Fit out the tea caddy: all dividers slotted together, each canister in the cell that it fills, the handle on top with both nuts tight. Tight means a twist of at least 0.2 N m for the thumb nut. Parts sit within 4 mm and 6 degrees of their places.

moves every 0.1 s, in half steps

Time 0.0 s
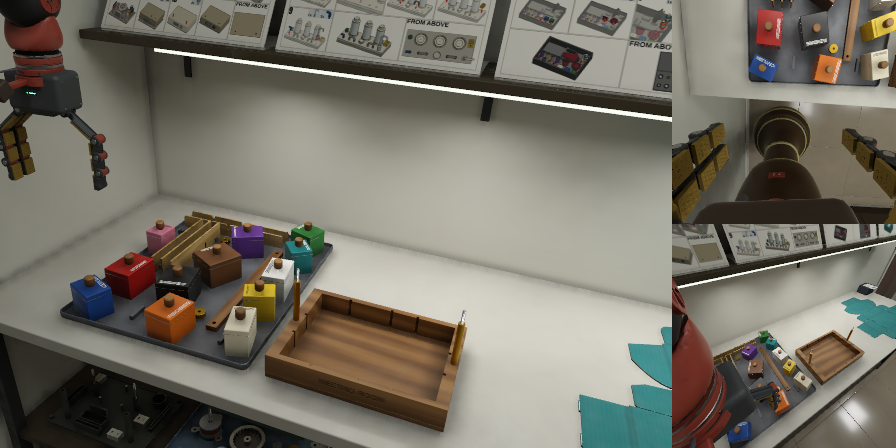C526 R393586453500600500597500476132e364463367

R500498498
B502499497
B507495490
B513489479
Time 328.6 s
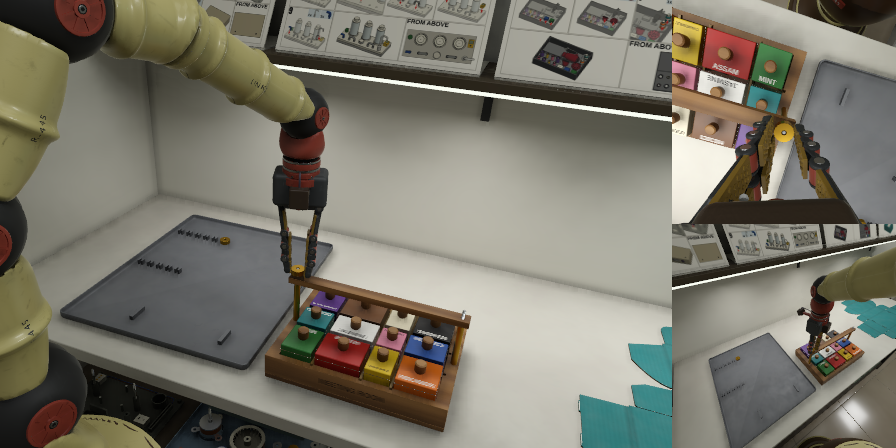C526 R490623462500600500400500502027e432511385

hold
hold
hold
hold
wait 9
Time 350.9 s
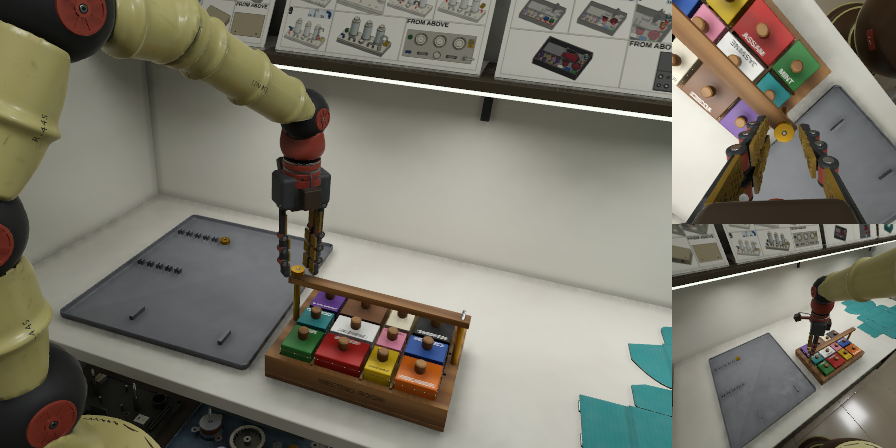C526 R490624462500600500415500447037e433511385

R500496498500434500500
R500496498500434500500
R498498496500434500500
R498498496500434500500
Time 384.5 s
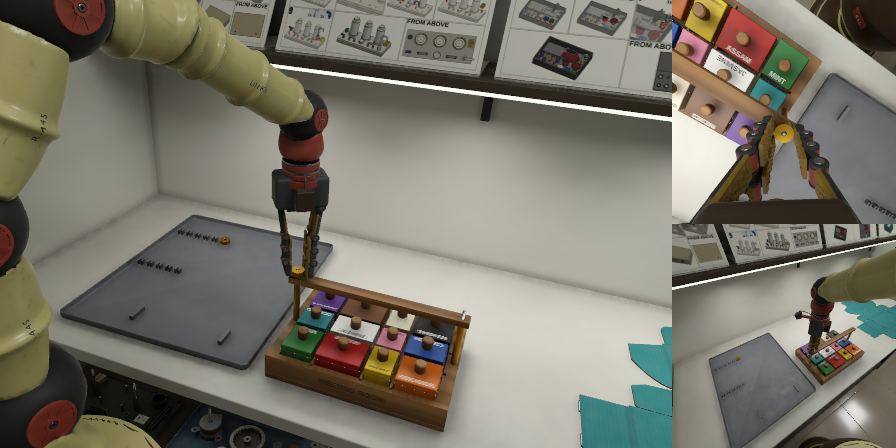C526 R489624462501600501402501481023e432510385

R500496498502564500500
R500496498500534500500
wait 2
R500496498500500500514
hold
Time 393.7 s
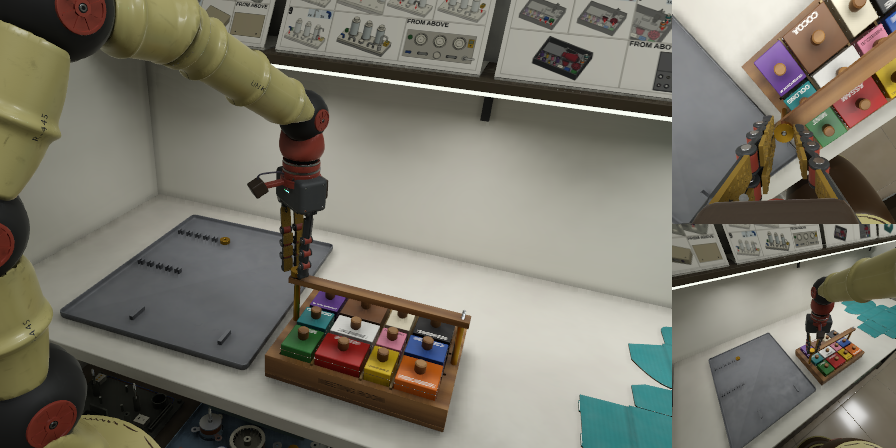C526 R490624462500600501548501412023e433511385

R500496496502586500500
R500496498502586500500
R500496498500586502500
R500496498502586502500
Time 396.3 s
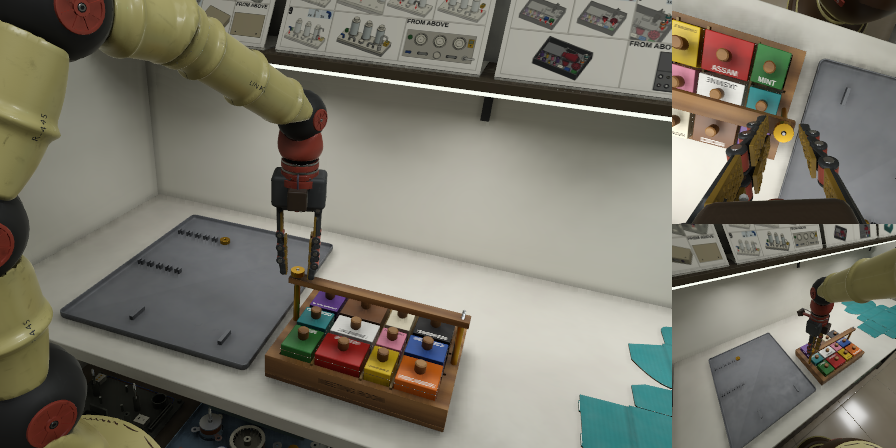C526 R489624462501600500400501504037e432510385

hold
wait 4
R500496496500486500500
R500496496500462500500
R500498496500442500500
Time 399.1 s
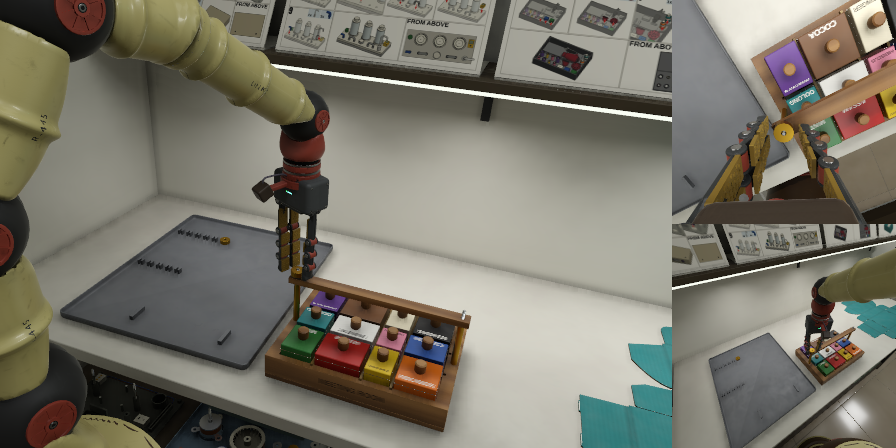C526 R490624462500600501574501432037e433510385

R498498498500434500500
R500496496500434500500
R500496496500432500500
R500496496500432498500
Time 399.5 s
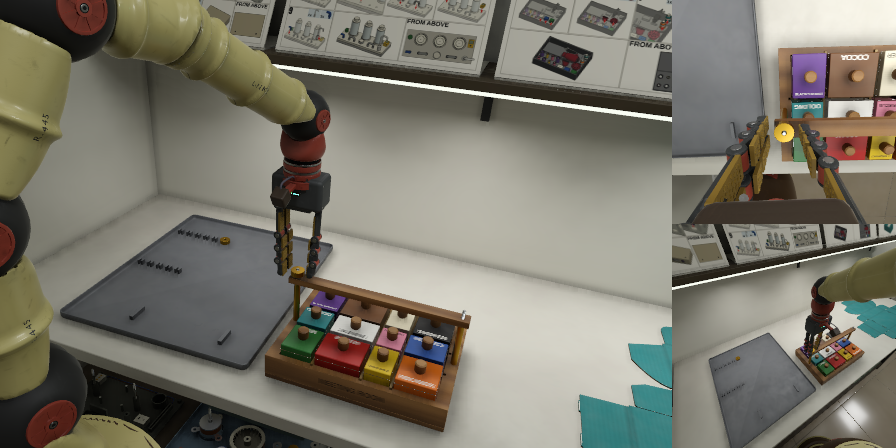C526 R490624462499600501596501473037e433511385

R500498498500448498500
R500496498500472500500
hold
hold
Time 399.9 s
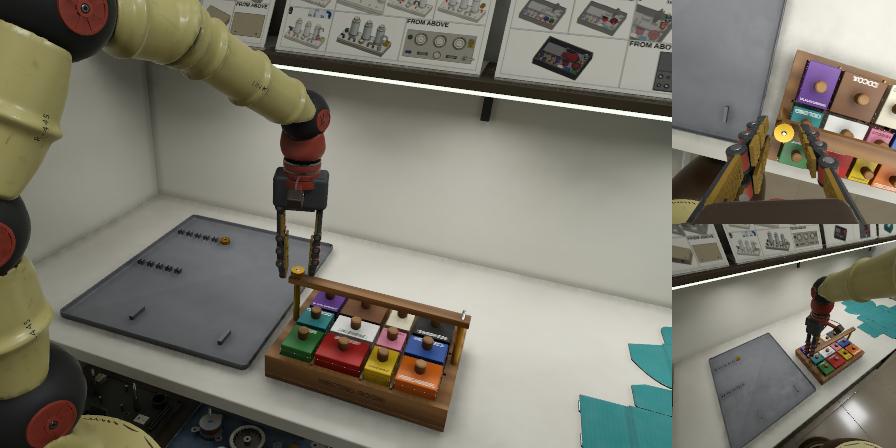C526 R490624462499600500600501497037e433511386

hold
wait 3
R498498496502500500462
hold
hold
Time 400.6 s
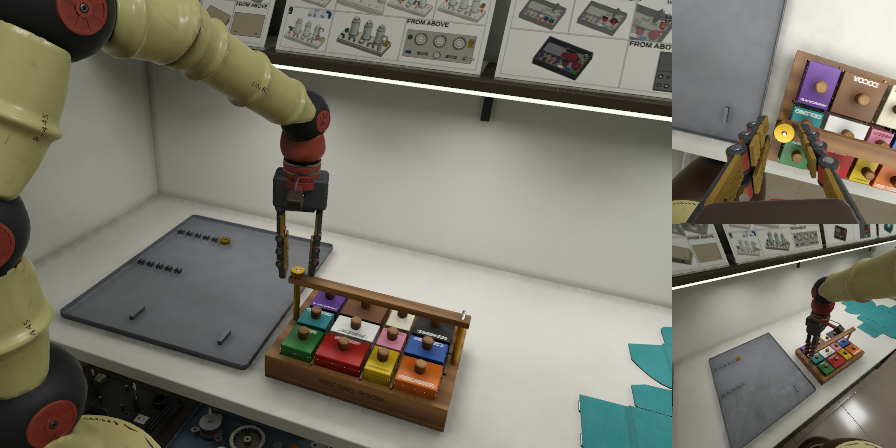C526 R489624462499600501600501497037e433511385

R500496498
hold
hold
hold
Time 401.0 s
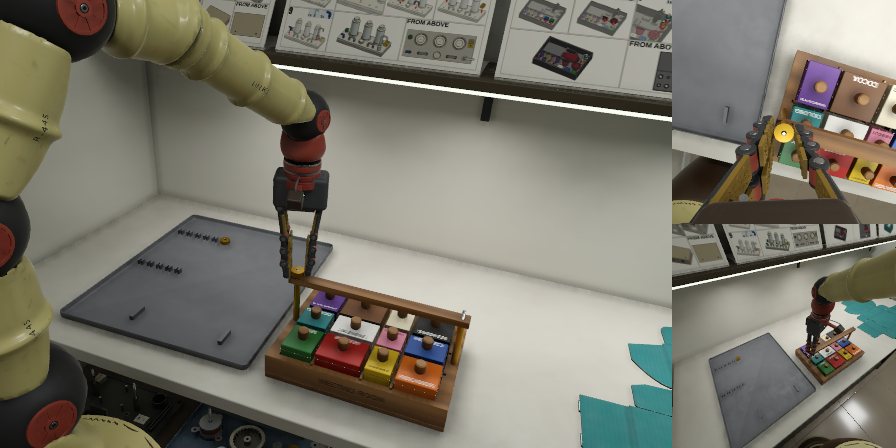C526 R490624462499600501600501497024e433511385

hold
hold
hold
hold
hold
R500498496
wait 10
R500496496
hold
hold
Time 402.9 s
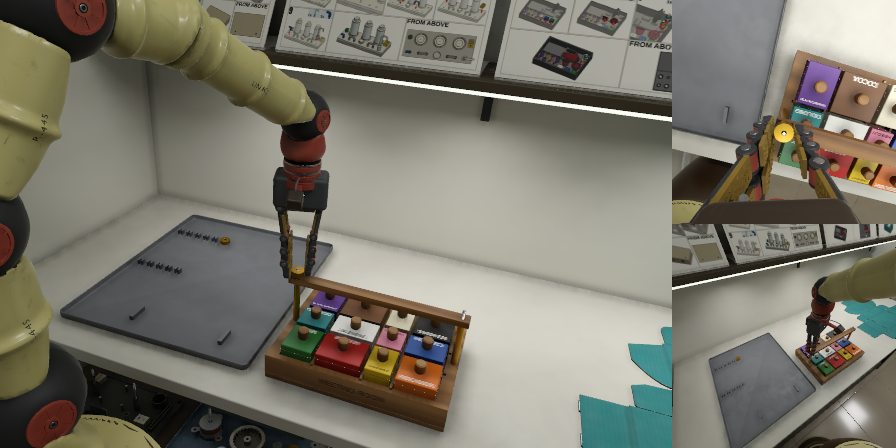C526 R490624462499600501600501497023e433511385

R500496496500518500500
R500496498500550500500
R500496498500576500500
R500496498500586500500
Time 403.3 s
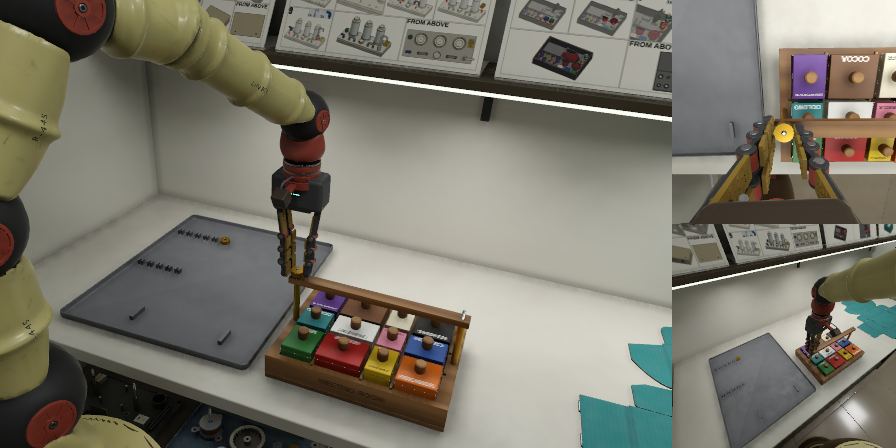C526 R490624462499600501592501462023e433511385

R500496498500588500500
R500496498500588500500
R500496496500586502500
R500496496502586502500
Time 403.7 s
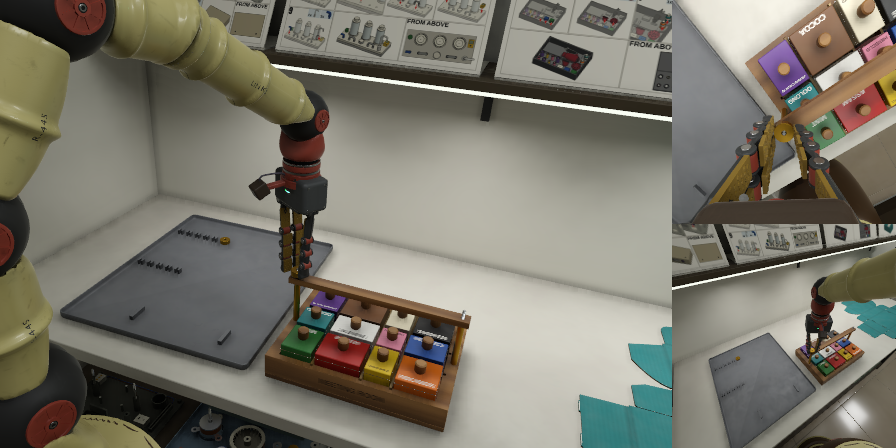C526 R490624462499600501555501416023e433511385

R500496496502588500500
R500496496500576500500
R500496498500554500500
R500496498500536500500
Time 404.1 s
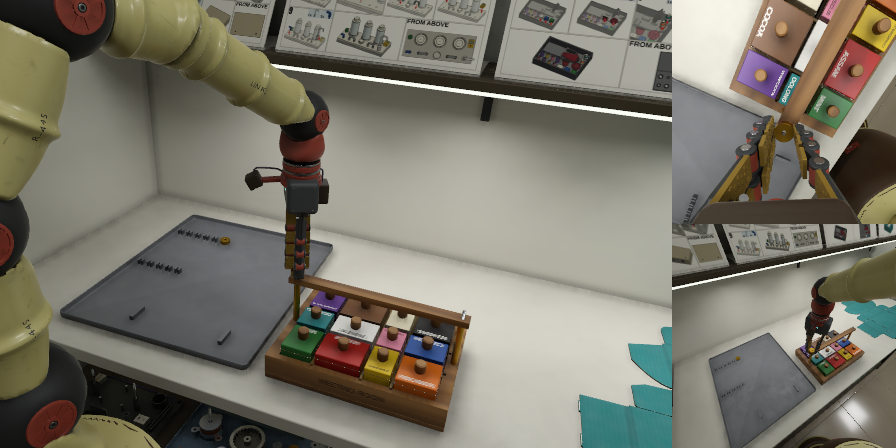C526 R489624462500600501512501401023e433510385

R500496498500530500500
R500496498500530500500
R500496498500530500500
R500496496502530500500
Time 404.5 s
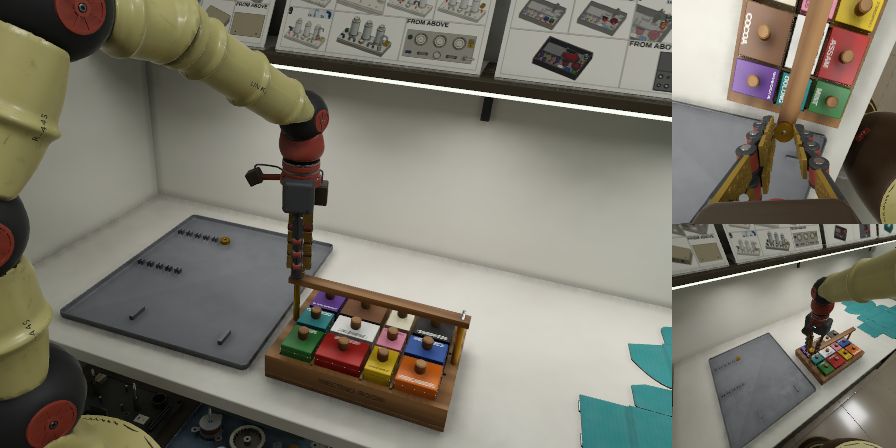C526 R489624462500600501493501400023e433510385

R500496496502530500500
R500496498500530500500
R500496498500490500500
hold
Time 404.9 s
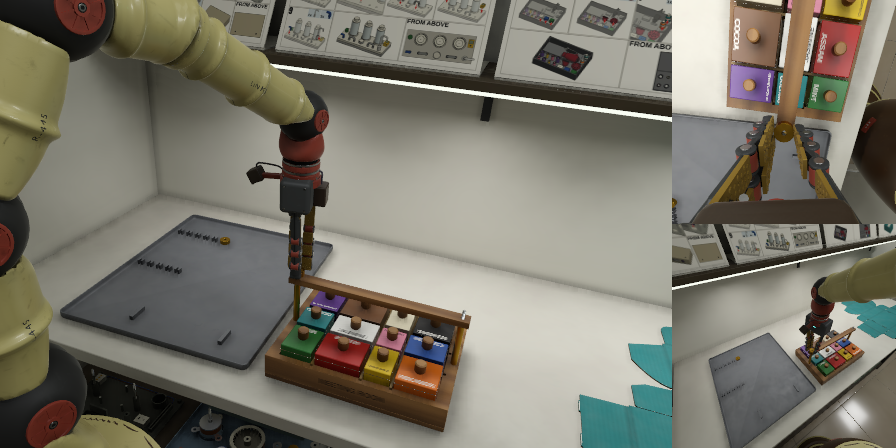C526 R489624462500600501488501401023e433510385

hold
hold
hold
R500496498500500500514
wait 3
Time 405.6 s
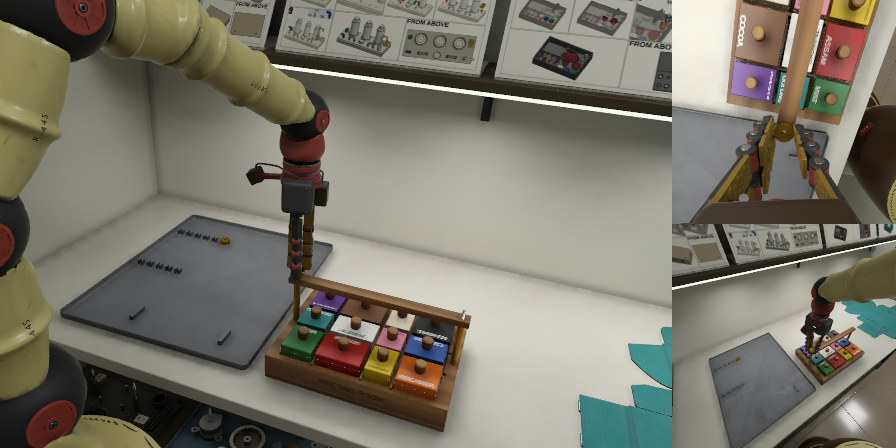C526 R489624462500600501489501401023e433510385

hold
R498498496
hold
hold
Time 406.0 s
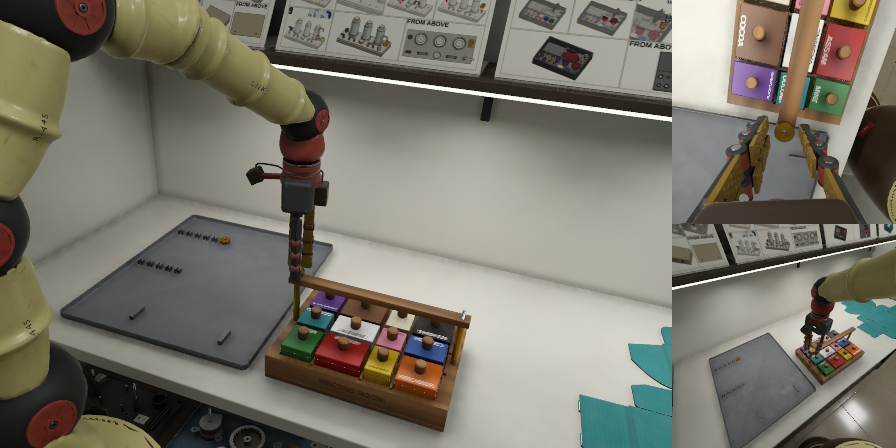C526 R489624462500600501489501401037e433510385

hold
hold
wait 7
R500496496500486500500
R500496496500462500500
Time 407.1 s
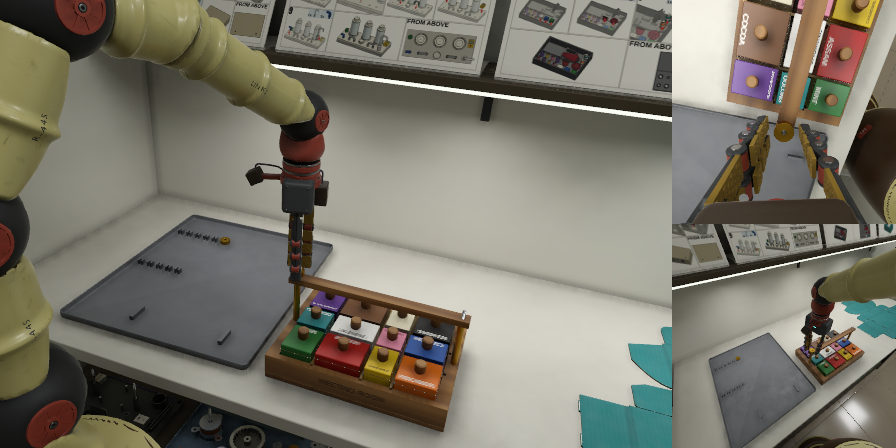C526 R489624462500600501495501400037e433510385

R500498498500442500500
R500498498500434500500
R500498496500432500500
R500496496500432500500
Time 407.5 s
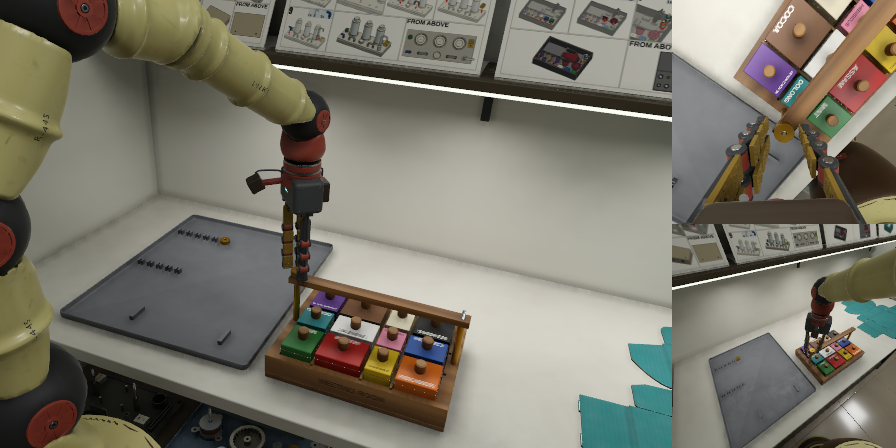C526 R490624462499600501540501408037e433511385

R500496496500448500500
R500496498502472500500
hold
hold
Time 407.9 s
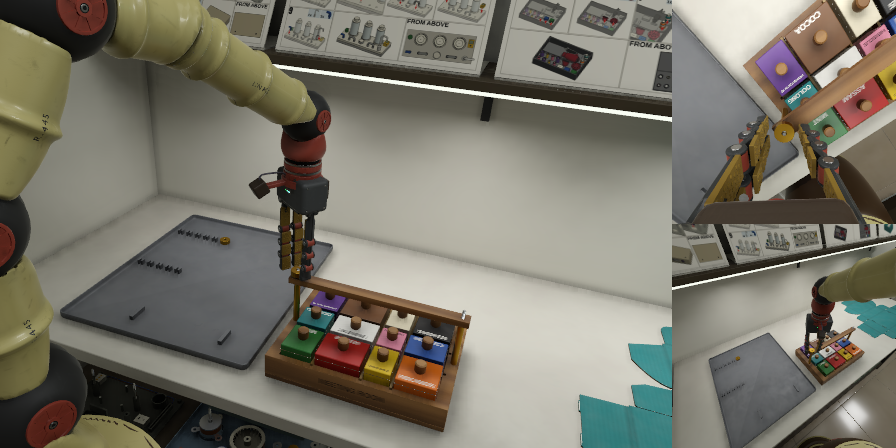C526 R490624462499600501556502417037e433511385

hold
hold
hold
hold
R500498496500500500462
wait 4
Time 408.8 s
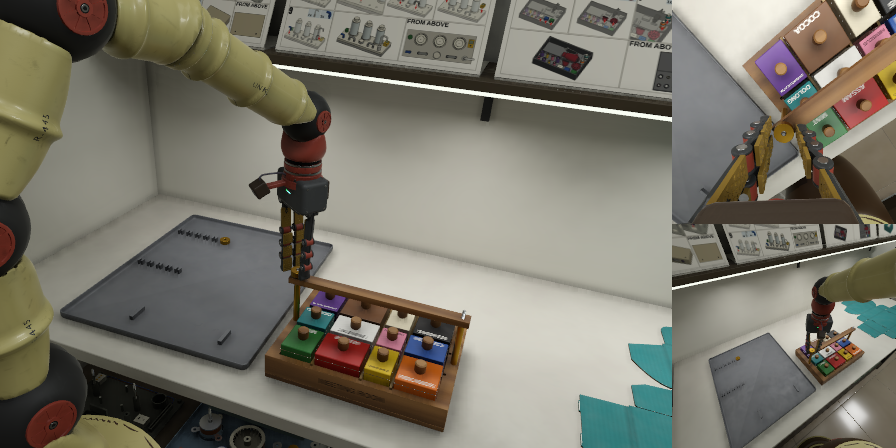C526 R490624462499600501556502417025e433511385

hold
hold
hold
hold
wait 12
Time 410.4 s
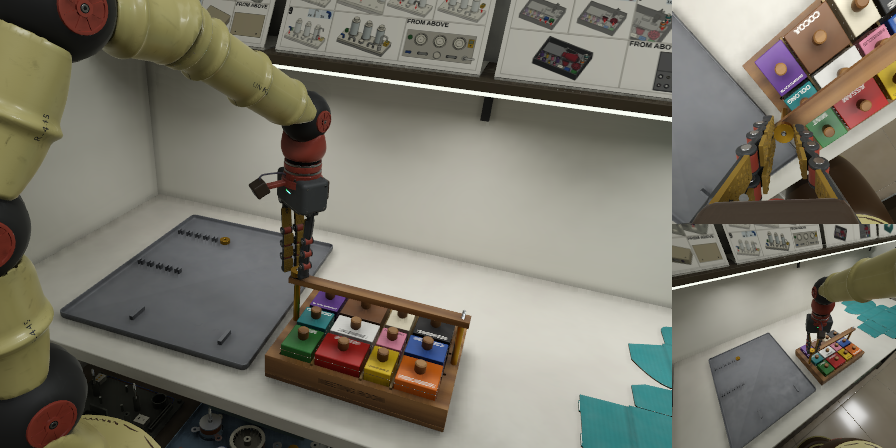C526 R490624462499600501556502417023e433511385

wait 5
R500496496500506500500
R500496496500514500500
R498496496500520500500
R498496496500524500500
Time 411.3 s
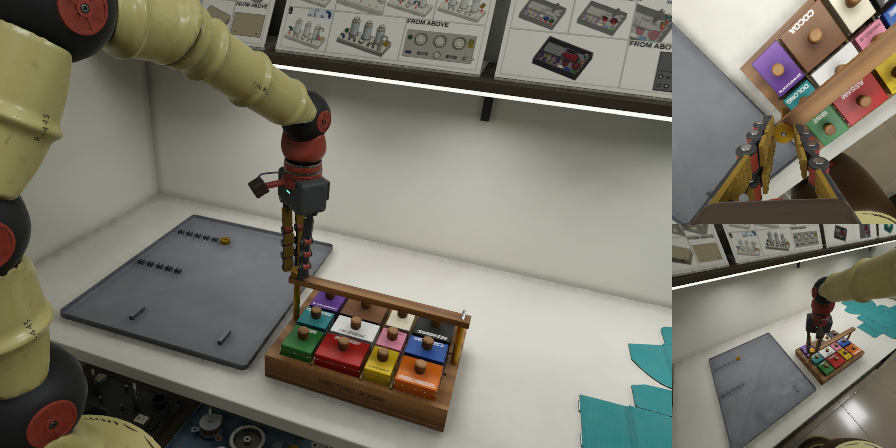C526 R490624462499600501549501413023e433511385

R500496498500524500500
R500496498500526500500
R500496498500522500500
R500496498502516500500
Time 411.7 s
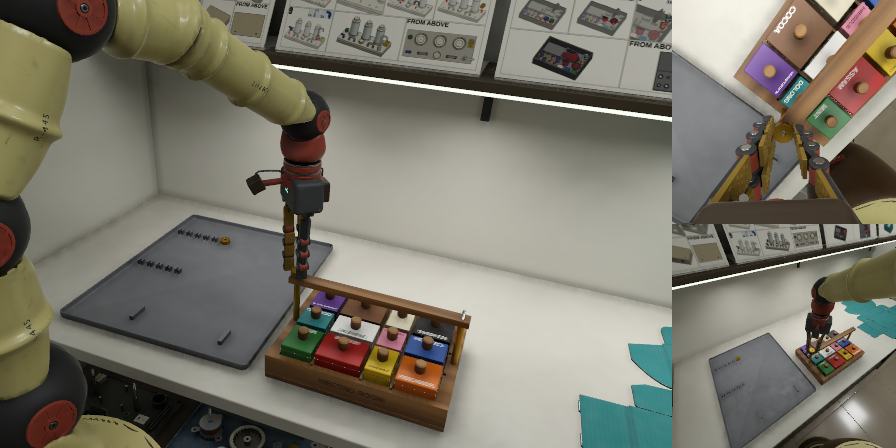C526 R490624462500600501535501406023e433511385

R500496498502510500500
R500496498500508500500
R500496498500508500500
R500496498500508500500
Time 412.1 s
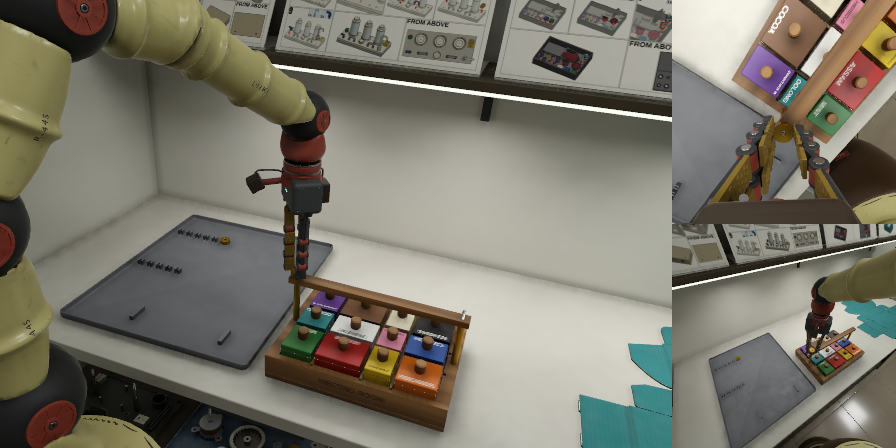C526 R490624462499600501529501404023e433511385

R500496498502510500500
R500496498502510500500
R500496496502510500500
R500496498500496500500
